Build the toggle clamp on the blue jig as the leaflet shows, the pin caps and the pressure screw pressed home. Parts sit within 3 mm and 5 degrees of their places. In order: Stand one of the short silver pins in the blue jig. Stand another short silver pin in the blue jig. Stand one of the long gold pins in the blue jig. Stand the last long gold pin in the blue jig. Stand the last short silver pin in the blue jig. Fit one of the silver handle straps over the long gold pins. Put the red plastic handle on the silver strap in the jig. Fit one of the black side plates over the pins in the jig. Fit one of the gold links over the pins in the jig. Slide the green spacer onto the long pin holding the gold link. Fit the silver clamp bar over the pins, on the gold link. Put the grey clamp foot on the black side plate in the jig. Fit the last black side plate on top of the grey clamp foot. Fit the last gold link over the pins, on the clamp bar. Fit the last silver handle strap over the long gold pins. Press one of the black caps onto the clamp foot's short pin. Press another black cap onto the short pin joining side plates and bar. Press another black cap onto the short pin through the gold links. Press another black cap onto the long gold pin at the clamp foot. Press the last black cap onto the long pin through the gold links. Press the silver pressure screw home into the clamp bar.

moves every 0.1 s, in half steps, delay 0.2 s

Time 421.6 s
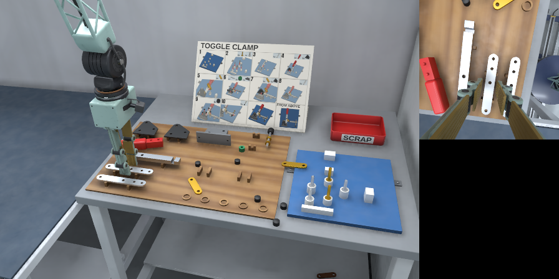C533 R428676484500600500472500404029e412481445

hold
hold
R504494498
R510482497
R526472494500498500500
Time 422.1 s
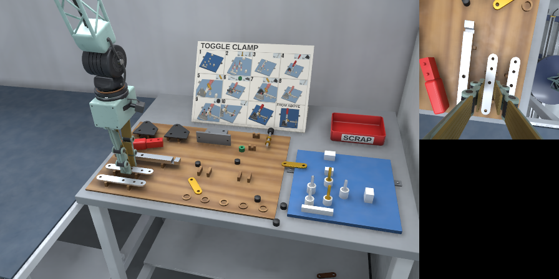C533 R428676484500600500473500404023e412481445

R547470492500496500500
R572474488498488501500
R591480486498478501500
R604486484499472498500
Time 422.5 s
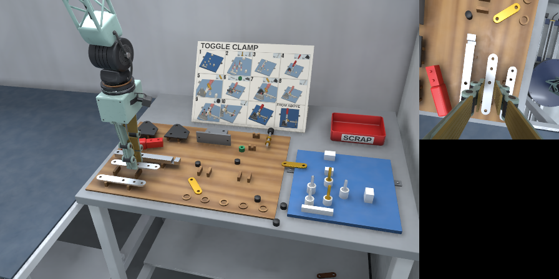C533 R438670482499600500477500403023e418478439

R606490483501468497500
R605492481500464496500
R606492480500464496500
R605490481500464496500
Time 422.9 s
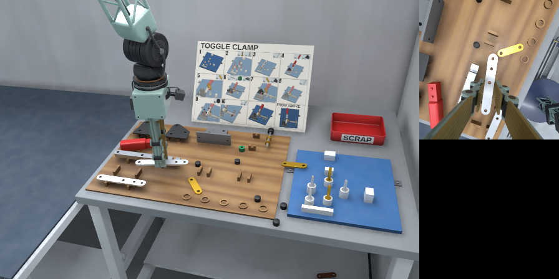C533 R461667478498600500502500400023e432479432

R605490481500464496500
R605492481500464496500
R606492483500466496500
R606492483500466496500
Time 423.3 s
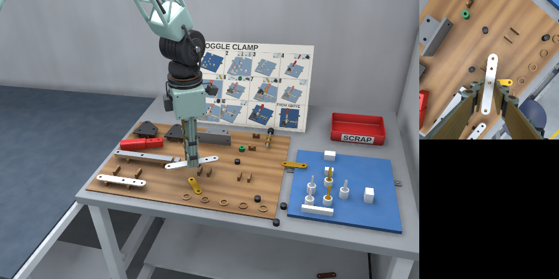C533 R484665474498600500530501405023e444481426

R606490483500464496500
R606490483500464496500
R606492483500464496500
R606492483500464496500
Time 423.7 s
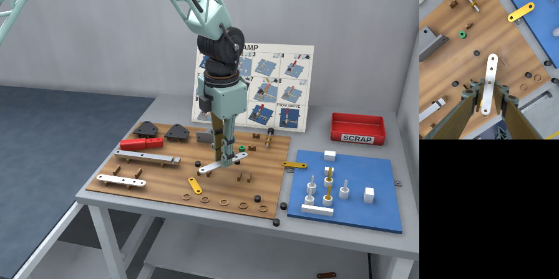C533 R508663469498600500555501417023e456486420

R606490483500464496500
R605492481500466496500
R606494483500466496500
R606492483502464495500
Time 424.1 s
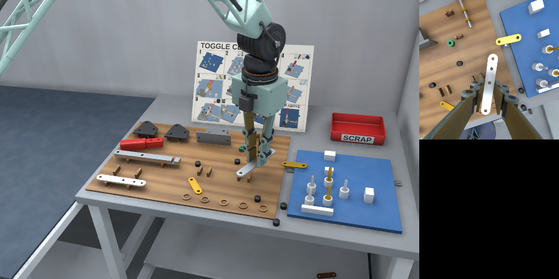C533 R531661465498600500576502435023e468492415

R606492483502464495500
R601492483500468496500
R593494485500470496500
R584498485500476496500
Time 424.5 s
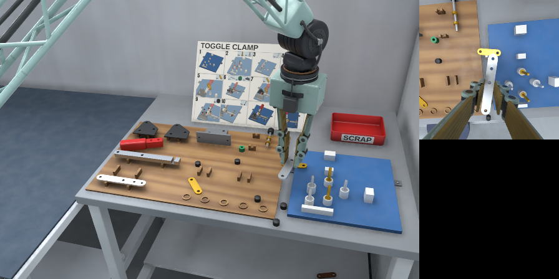C533 R554659461498600500591502458023e479501411

R572500488500484496500
R561504492501490497500
R547508495501494497500
R531510496
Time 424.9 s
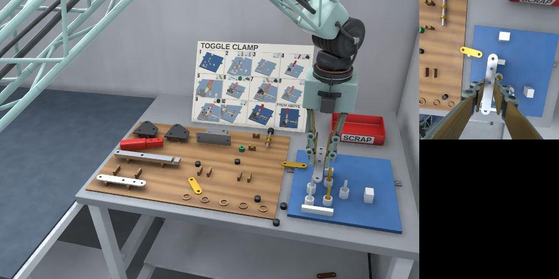C533 R571659458498600499596502471023e487509409

R517512498
R506508499
R502504499501500497500
hold
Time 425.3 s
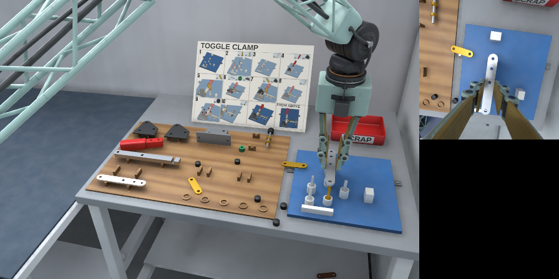C533 R575662457499600500596501472023e490513408

hold
hold
hold
R498502501
R498506501
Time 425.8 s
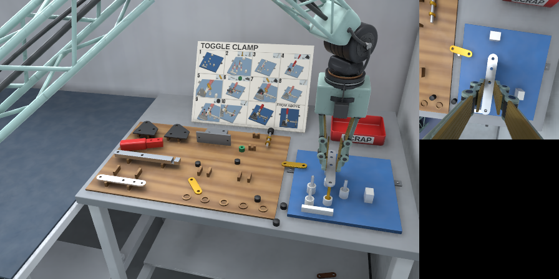C533 R575662457500600500596500472023e490512408

R500508500
R500510500
R500510500
R500510500
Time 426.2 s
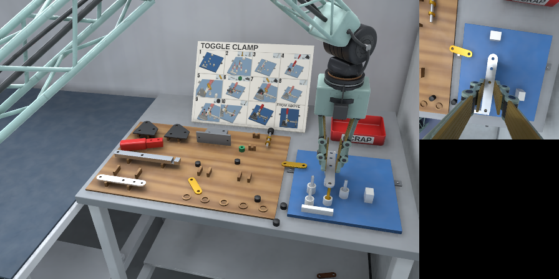C533 R575663457500600500596500472023e490513409

R500508500
R500508500
R500510500
R500510500
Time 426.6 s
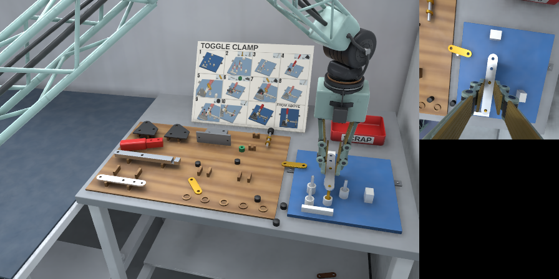C533 R575666457500600500596500472023e491515409

R500510500
R500508500
R500508500
R500508500
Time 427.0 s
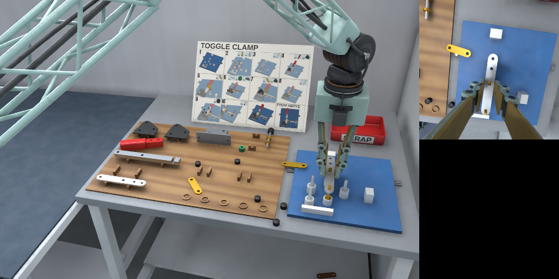C533 R575668457500600500596500472023e491516409

R500508500
R500510500
R500510500
R500510500
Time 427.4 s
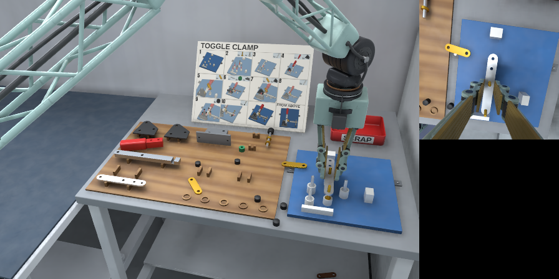C533 R575670457500600500596500472023e492517410

R500510500
R500510500
R500510500
R500506500
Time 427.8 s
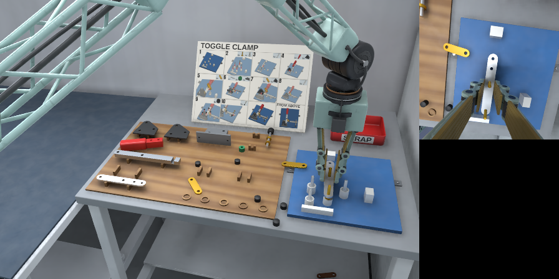C533 R575673457500600500596500472023e493518410

hold
hold
hold
hold
